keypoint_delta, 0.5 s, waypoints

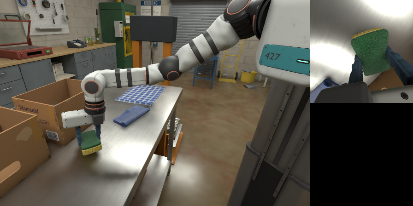R -207 390 496, -7 100 -5, -85 -9 -53, 52. Camera 429, 1 44 90, 100 -3 0

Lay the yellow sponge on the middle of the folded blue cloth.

R500475501497500497504501502
